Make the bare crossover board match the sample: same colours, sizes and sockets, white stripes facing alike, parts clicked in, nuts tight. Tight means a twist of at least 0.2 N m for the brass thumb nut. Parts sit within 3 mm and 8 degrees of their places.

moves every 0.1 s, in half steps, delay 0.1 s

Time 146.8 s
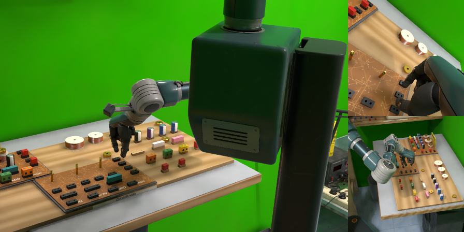C521 R468656590498600501441498581010t515529624i516565625m507544569r490541563l478540557e559603599

R558498618r500500502
R569498611500498500500m500500502l501500501
R575498604m500500502r500499501l501500501
R587498596498498499500m500500502r500499501e498336506
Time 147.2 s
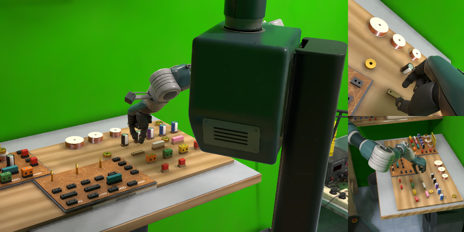C521 R480656615499600501440498580010t515529624i516565626m506543572r490541565l479539559e569576606

R596498586m500500502
R603498578
R602504567500498500500
R583524550
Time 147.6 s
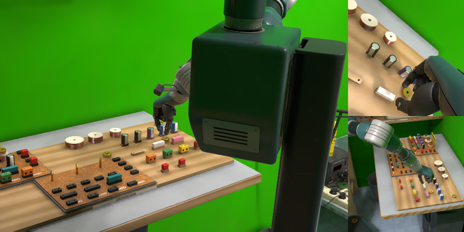C521 R499656632499600500440499580010t515529624i516565626m506543574r490540566l479539559e568547605

R555546531
R525552512501500498500
R507540504
R499520497
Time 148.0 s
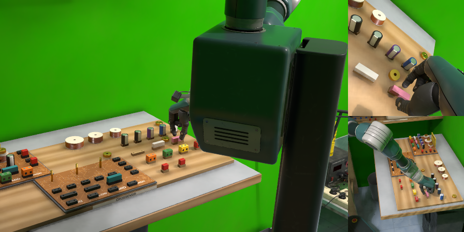C521 R509665639500600500439500579010t515529624i516565626m506543574r490540566l479539559e571548605

R499506496
hold
hold
Rt500502500i500497500
Rt500505500i500495500
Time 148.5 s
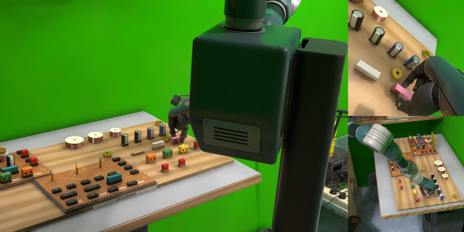C521 R509667638500600500439500579010t515529624i516565626m506543574r490540566l479539559e571551605

Ri500495500
Rt499504500i500494500
Rt500504500i501494500
Rt500504500i501494500
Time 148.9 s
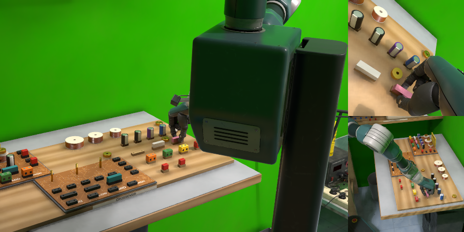C521 R509667639500600500439500579003t515533624i516560626m506543574r490540566l479539559e571551605

Rt500501500i500497499
R501488496t501507498i501491497m500500499r500500499
R501474496t501513495i502485494m500500497r500500497l500500497
R499450496t502517493i503482492
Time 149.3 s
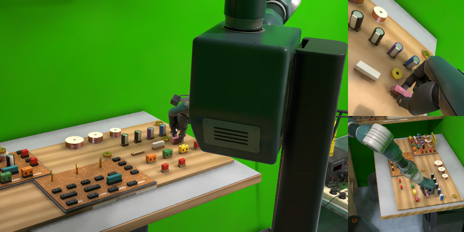C521 R509666638500600500439500579001t515534625i516558626m506543574r490540566l479539559e571551605

R490436491i503483493m500500497r500500497
R461438477t502518494i503483493m500500497r500500497l501501498
R429456460m500500497l501501498
R403476441m500500497r500500497l501501498e472524514
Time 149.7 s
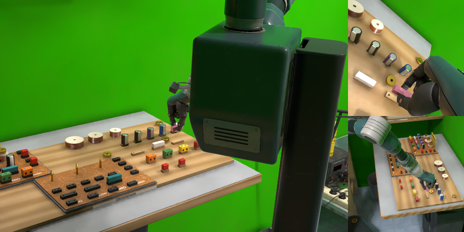C521 R506655637500600501439499580000t515535624i516556625m506544570r490540562l479540556e570541603

R395494430m500500497r500500497l500500498e485566520
R403502424
R415502426t502517494m500500497r500501497l500500498
R424500423e525690489
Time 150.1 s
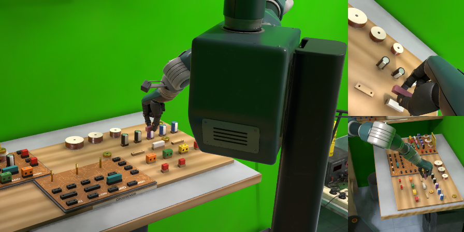C521 R486653624501600500439500579000t515535624i516556625m506544567r490540559l479540553e567553607

R427500415e498696474
R420500403m500501498r500501499l500501499
R423502393
R432500385
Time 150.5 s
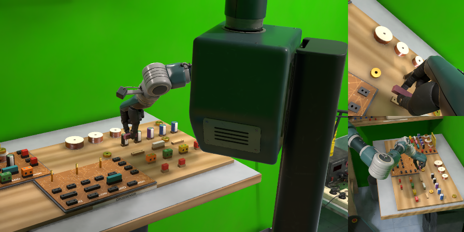C521 R470653607500600500439500580000t515535624i516556625m506544564r490541557l479541552e567592603

R444500383500498500500r499501499
R453500380
R460500378
R468502378e428562451
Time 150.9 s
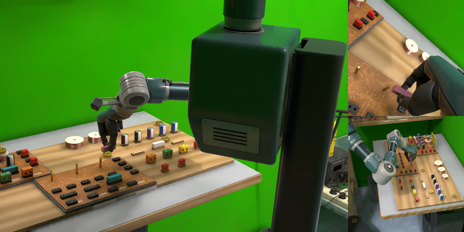C521 R458653584500600500439500579001t515535624i516556625m506545563r490542556l478541551e550614594

R478502381e432552451
R485510392e445546450
R492524413
R497536444
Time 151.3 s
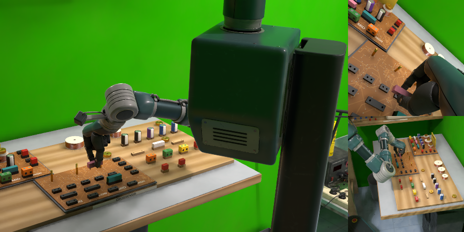C521 R452654560500600500439500579001t515535624i516556625m506545563r490542556l478542551e536626583

R500538473
R501530492
hold
hold
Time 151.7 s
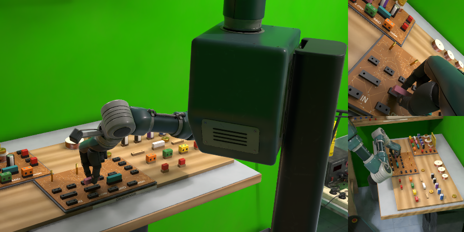C521 R452661553500600500439500579001t515535624i516556625m506545563r490542556l478542551e535630578

hold
R503502499501504503500
R504504499501508504500
R504506501
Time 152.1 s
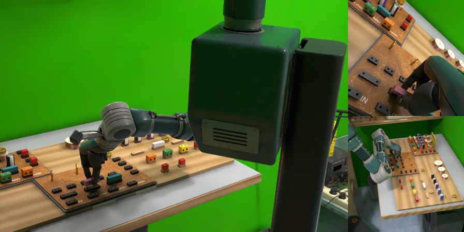C521 R452662553499600501440499580001t515535624i516556625m506545563r490542556l478542551e535630578

R504506501
R502508501
R501510496
R501508496
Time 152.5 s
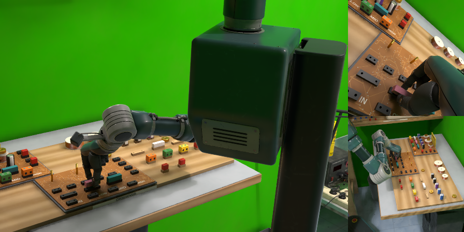C521 R452663554498600500442499581001t515535624i516556625m506545563r490542556l478542551e536631577

hold
hold
R501508496
R501512496
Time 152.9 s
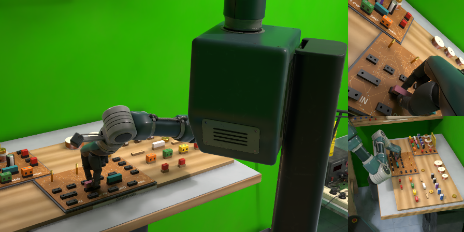C521 R452663554498600500442499581001t515535624i516556625m506545563r490542556l478542551e537631577

R503516497
R503516499
hold
hold
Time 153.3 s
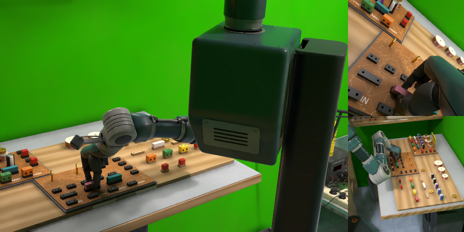C521 R452665554498600500442498581000t515535624i516556625m506545563r490542556l478542551e537631577

R503512499
R503514499
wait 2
R503508499t501509497i501491497
R503502499t500501500i500499500
R501498498t500499500i500501500
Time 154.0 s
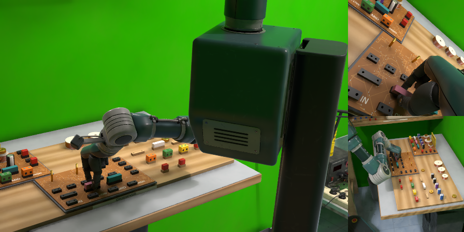C521 R452665554498600500441499581001t515535624i516557625m506545563r490542556l478542551e537631577

R501492498t500499500i500502500
R501480496t500498500i500502500
R502466501t500498500i500503500e490490511
R505454516t500495500i499506500m500500502r500500503l500499502e496480524
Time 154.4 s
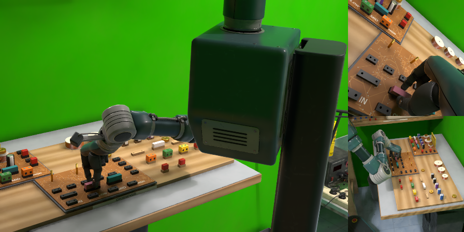C521 R452662554498600500441499581005t515532624i516559626m506545563r490542556l478542551e536631577

R510452541t500496500m500497505r500499504l501498505
R516466575t500498500m500499507r500498508l500499504
R521486604m500500503
R530496621501498498500i500501500m500500502l500500502
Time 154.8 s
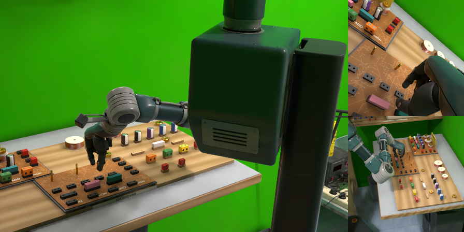C521 R454654565498600500441499581010t515528624i515565626m506543569r490540562l478540555e539626584

R539498624m500500502r500500502e583420563
R550498619r500500502e588408558
R559498616m500500502l500500502e589396550
R566496608500498500500m500500502
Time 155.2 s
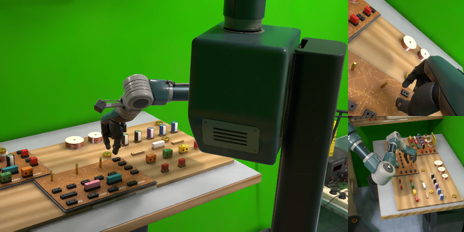C521 R462654590499600500441499580011t515529624i515566626m507543571r490540565l478540557e555611596

R572496601m500500502
R576498590m500500502l501500501
R573498580m500501502
R573502574e479300525
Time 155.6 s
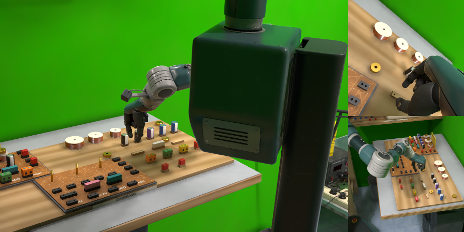C521 R477654611499600500440499580011t515529624i515566626m507543573r490540566l478540559e570584604

R578510576501498498500l500499501e463320511
R571526565
R550548541
R528558518
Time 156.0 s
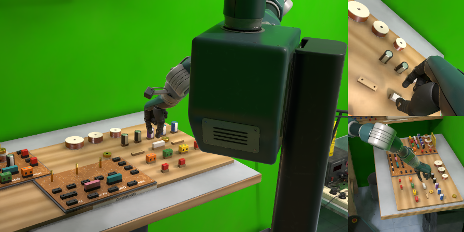C521 R491658625500600500439500579011t515529624i515566626m507544574r490540566l478539560e566551607

R513550504
R503528497
R499510496
hold
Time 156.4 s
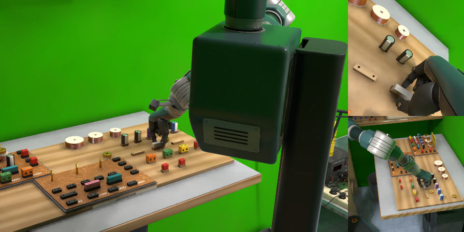C521 R494667627500600500439500579011t515529624i515566626m507544574r490540566l478539560e568560607

hold
Ri500498500
Rt500505500i500494500
hold
Rt500505500i500494500
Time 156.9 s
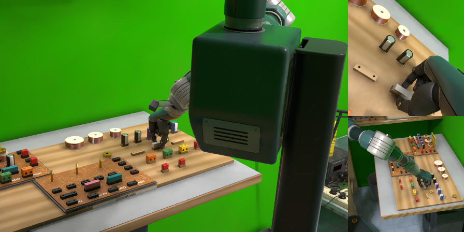C521 R494667627500600500439500579007t515531624i515562626m507544574r490540566l478539560e569561607

Rt500505500i501494500
Rt500504500i501494500
Rt500501500i500497499
Rt501507497i502491496m500500499r500500499l501500499
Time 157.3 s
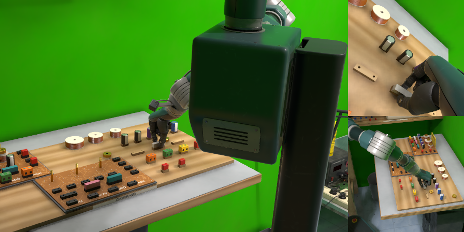C521 R494667627500600500439500579002t515534625i516558627m507544574r490540566l478539560e569561607

Rt502514495i503485494m500500497r500500497l501500497
Rt502518493i503483493
Rm500500497r500500497
R501490496m500500497r500500497l501501497
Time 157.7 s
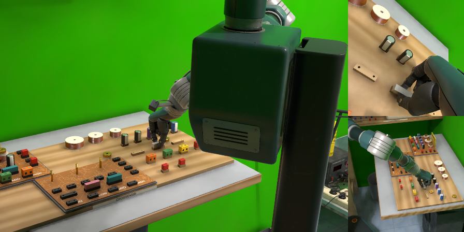C521 R494667627500600500439500579000t515535624i516557625m507544572r490540564l479539557e569561607

R501480496i503483493m500500497
R499458496m500500497r500500497
R496438492m500500497r500501497l500500498
R480436470
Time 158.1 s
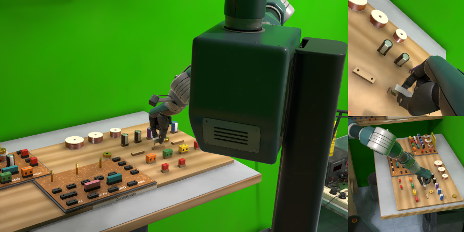C521 R493661627500600501439500579000t515535624i516557625m507544568r490540560l479540554e567556607

R455452439m500500497r500501497l500500498e491496501
R440474419
R439488417m500500497r500501498l500501498
R443494423e539684483
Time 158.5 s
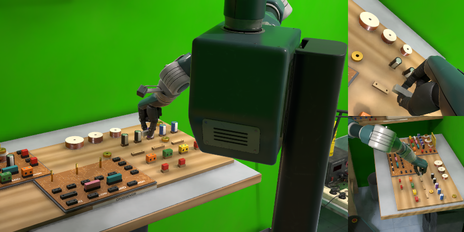C521 R484653615500600501439500579000t515535624i516557625m507544565r490541557l479540552e566554607

R439496415e513706466
R426496398m500501499r500501499l500501499e465694459
R421500388
R419500385
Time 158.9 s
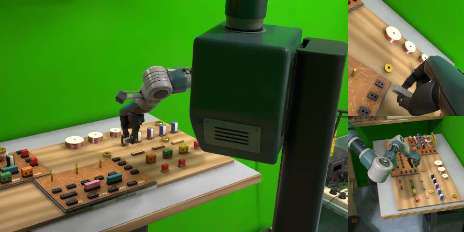C521 R471652597500600500439500579000t515535624i516557625m507545563r490542556l478541551e568593602

R426502385
R428502384
R433502383
R433500383e394558438
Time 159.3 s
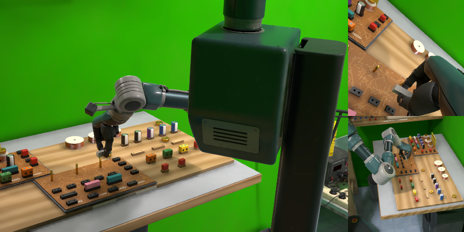C521 R455652573500600500439500579001t515535624i516557625m507545563r490542556l478542550e547619590

R437498385e398546437
R442500387e404536433
R456516402
R467536426
